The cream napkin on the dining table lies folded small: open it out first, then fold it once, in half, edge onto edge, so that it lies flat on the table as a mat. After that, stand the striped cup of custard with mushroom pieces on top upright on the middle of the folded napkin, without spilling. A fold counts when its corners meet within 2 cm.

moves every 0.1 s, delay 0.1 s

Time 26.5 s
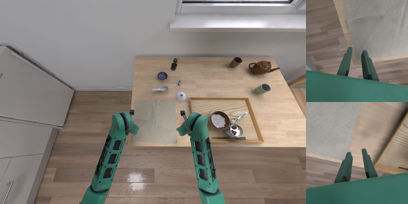C569 R548672271500600500584500554028e562625179 L468673272500600500588500453026e441619181 E500569

R492498532501481500500 L502498531500520500500
R492499532501481500500 L502500532500521500500
R493500532500481500500 L503500533500520500500
R493501534500481500500 L503501533500520500500
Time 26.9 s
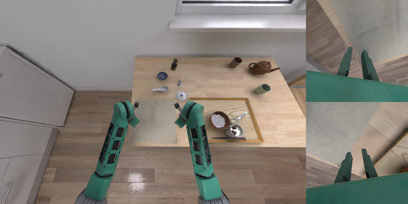C569 R545671284500600500568500573028e560624192 L468671284500600500572500431026e444618193 E500569

R492502535500481500500 L502502534501520500500
R492503535501481500500e494491532 L502503534501520500500e504499517
R491504535500481500500e497494517 L502503535501520500500e507492532
R492505536501481501500e494491533 L503505535500520500500
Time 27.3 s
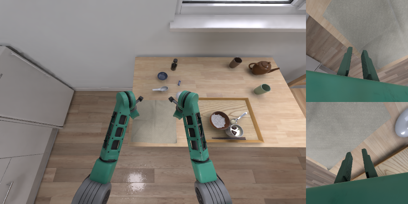C569 R542672297500600499547500588028e557622205 L469672297500600500551500414026e447617205 E500569

R491507537500481501500e494491535 L503506537500520500500
R492507538500482500500 L503508537500520500500
R491510537500482500500 L503510537500520500500
R491512539501482500500 L503512537500520499500
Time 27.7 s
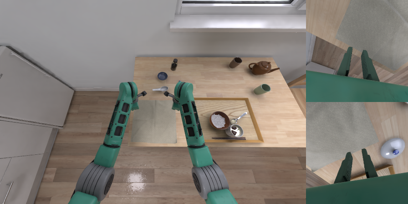C569 R538675311500600499522501597028e555618218 L470675311500600500525500403026e450613219 E500569

R492512536501483500500 L502512535501518499500
R494509523501488500500 L501509523501512500500
R497505511 L501505511
L501502501501501500500
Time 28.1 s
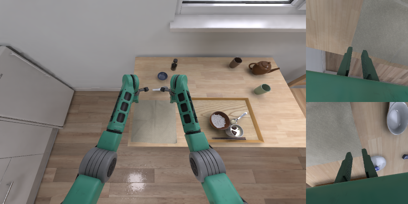C569 R535679324500600499500501600028e552613231 L471679324500600500502500400026e452608232 E500569

R500501499
hold
hold
hold
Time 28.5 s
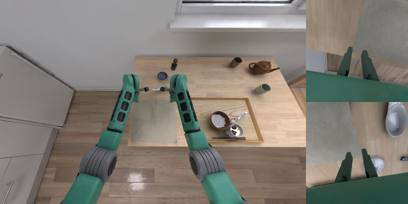C569 R535679325500600500500500600028e552613232 L471679325500600500501500400026e452608232 E500569

R502511500 L502511501
R504521500 L503521502500501500500
R505524499500501500500 L503524502
R503518500 L502518501500501500500
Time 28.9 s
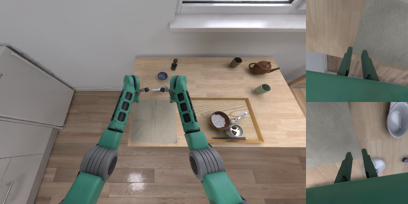C569 R535682325500600500500500600028e552613232 L472682325500600500501500400026e452609233 E500569

R501512500 L501512501
R500508500 L500508500
R500504500 L500504500
hold
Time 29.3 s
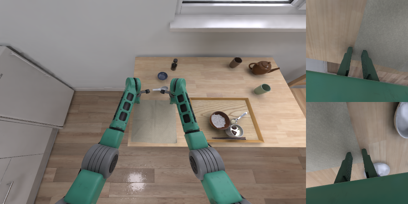C569 R536688325500600500501500600027e552614232 L472688326500600500500500400026e453609234 E500569

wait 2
R500503498500500500492 L499503498500500500494
R500502498500500500486 L499502498500500500487
hold
R500503498500500500481 L499503498500500500482
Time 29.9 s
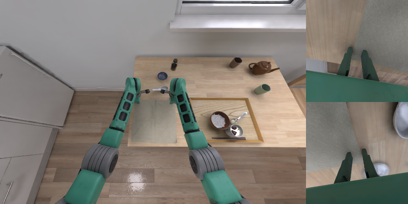C569 R536688325500600500501500600027e552614232 L472688326500600500500500400026e453609234 E500569

R500503499
R500503500500500500491 L500502500500500500493
R500502501500500500495
L500501501500500500495
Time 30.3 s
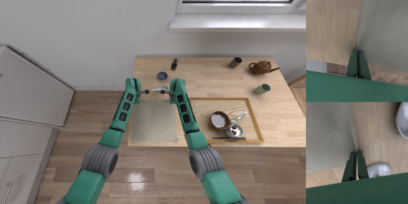C569 R536689325500600500500500600007e552614232 L472689325500600500500500400004e453609234 E500569

hold
hold
R500501499
hold
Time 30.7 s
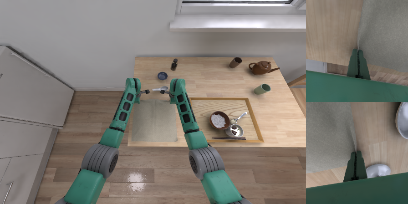C569 R536689325500600500500500600002e552614232 L472689326500600500500500400002e453609234 E500569

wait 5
L500501499
hold
hold
R500490495 L500491494
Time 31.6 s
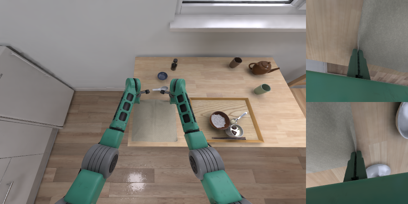C569 R536689325500600500500500600002e552614232 L472689325500600500500500400001e453609234 E500569

R500479490501500500500 L500479489501500500500
R500466484502500500500 L500467483502500500500
R500462479502500500500 L500462479502500500500
R499456474503500500500 L500457474503500500500
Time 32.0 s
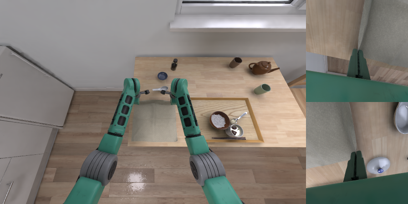C569 R536680320500600502501498600002e553616227 L472680321500600502499502400001e452611229 E500569

R499456468503500500500 L500455469503500500500
R498460461504500500500 L499460461503500500500
R498468456504500500500e503505475 L499468455504500500500e491502454
R499475450505500500500 L499476449504500501500
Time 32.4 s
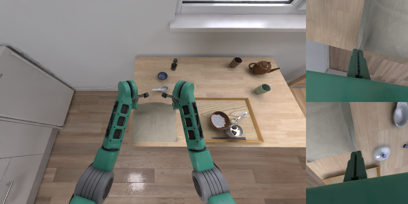C569 R536664307500600507501493600002e555618214 L472664308500600508499508400001e449613214 E500569

R499484445505500500500 L499484445505500501500
R499496443505500499500 L499496444505500500500
R498507445505500499500 L499507445505500500500
R498518448505500500500e518498438 L498519449504500500500e488505465
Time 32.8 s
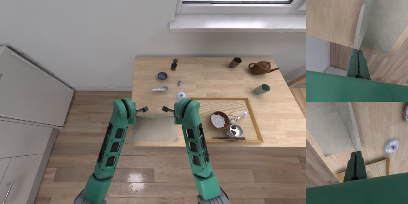C569 R535659287500599514501486599002e559623193 L472659287500599515499515401001e444615192 E500569

R499526451504500500500 L499526452504500500500e478503446
R500530457503500500500 L500531456
R498534463 L499534461503500500500
R499535469 L499534469
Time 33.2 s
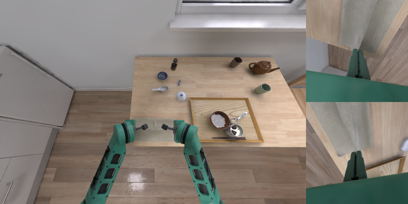C569 R535669268500598520501480598002e566622170 L472669269500598519499519402001e436616171 E500569

R500536474 L500536474
R500533477 L499533478
R499528482 L500528482
R499522487 L500522488
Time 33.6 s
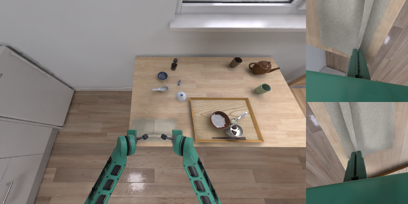C569 R535682258500598520501480598002e572621160 L471682258500598520499520402002e430616162 E500569

R500518491 L500518491
R500511495 L499511495
L500504498
hold
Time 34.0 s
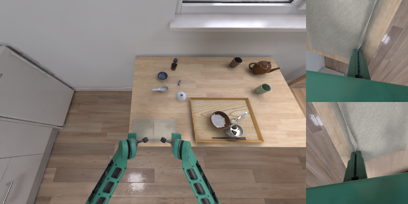C569 R535688255500598520501480598002e574620157 L471688255500598520499520402002e428616159 E500569

L500500500
hold
R500499500500500500505 L500500499500500500510
R500499499 L500499499500500500506
R500499498500500500508 L500499498500500500508
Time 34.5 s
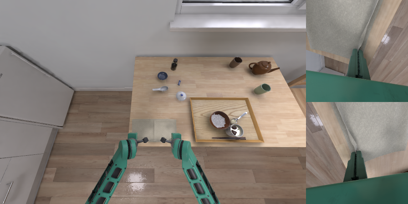C569 R535688255500598520501480598002e574620157 L471688255500598520499520402002e428616159 E500569

R500499497e501498499 L500498497e498504497
R500498496500500500507e502497497 L500498496500500500515e498504497
R500498495e503497496 L500497496e497503497
R500496495500500500509e503497496 L500497496500500500519e497501497
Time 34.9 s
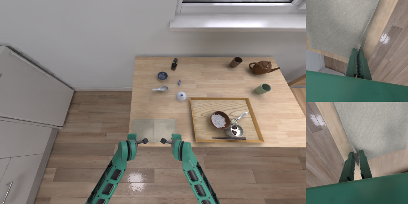C569 R535687254500598520501480598017e575619156 L471687254500598520499520402007e427617158 E500569

R500496495e503499496 L500496495
R500491496e503499497 L500491496
R500482497 L500482498
R500480499 L500480499
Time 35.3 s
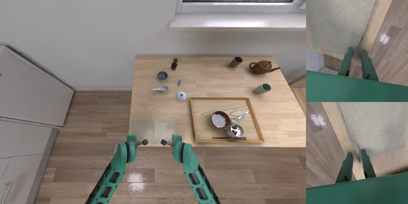C569 R535684252500598520501480598024e576618155 L471684252500598520499520402024e426616157 E500569

hold
R500497500
hold
hold
hold
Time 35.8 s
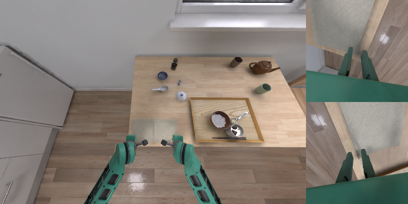C569 R535680252500598520501480598024e576617154 L471680252500598520499520402024e426615156 E500569

hold
R505503509493500500490e484511515 L495502509493500500490
R510506518486499500483e472518532 L491505516486499500483e528516529
R510507522482499500500e469519544 L491507520482499500500e532517539
R507508516483499500500 L494508514483499500500e523512538
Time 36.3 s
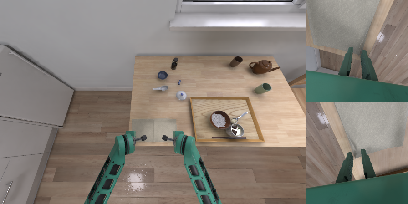C569 R537681256500600508500492600023e571620160 L469681256500600509500509400020e431617161 E500569

R504513505488500500500 L497514504488500500500
R502517501495500500495 L499517500
R500515498499500500500 L500515498499500500505
R500510497500500500517 L500509498500500500516
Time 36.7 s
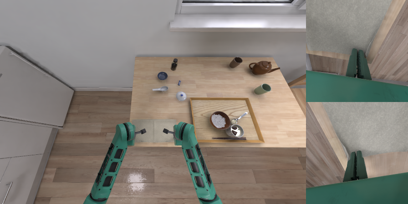C569 R538686259500600495500505600003e565624171 L468686258500600495500495400005e437622172 E500569

R500503496 L500503496
R500499494500500500526 L500500493500500500527
R500499490 L500499490
R500499489500500500518 L500498490500500500531
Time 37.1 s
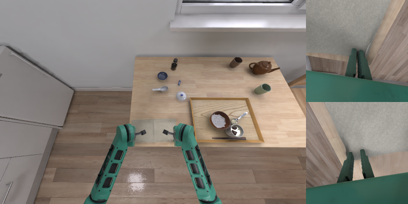C569 R538687257500600495500505600024e565624170 L468688256500600495500495400010e437622171 E500569

R500498492 L500496493
R500494494 L500491495
R500478498 L500478498
R500465500 L500465500
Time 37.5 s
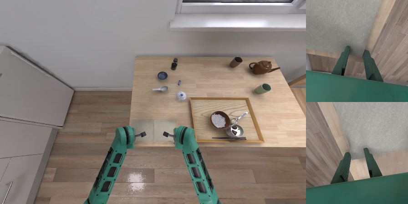C569 R538685254500600495500505600038e567623167 L468685254500600495500495400038e436621168 E500569

R500471501 L500471501
R500488500
hold
hold
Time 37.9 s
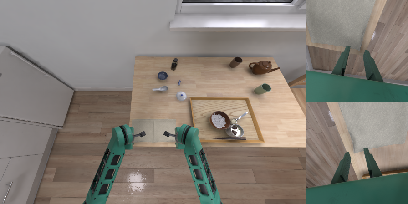C569 R538676254500600495500505600038e567622167 L468676254500600495500495400038e436619168 E500569

hold
hold
R517484503500504500507 L492489501500496500500
R534469505500508500513 L484478501501491500500
R545460507501511500500 L479472502501489500500
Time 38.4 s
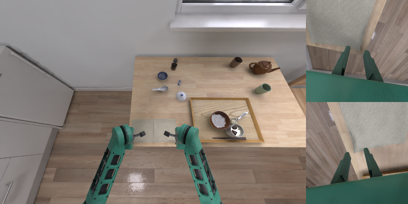C569 R539676254500600495500505600038e566621167 L468676254500600495501495400038e436619168 E500569

R547464506501511499519 L479475501501489501500
R549469508501511499500 L478477502500489501500
R550475508500511499522 L478479502500488501500
R551484508500511499500 L477482502500489501500
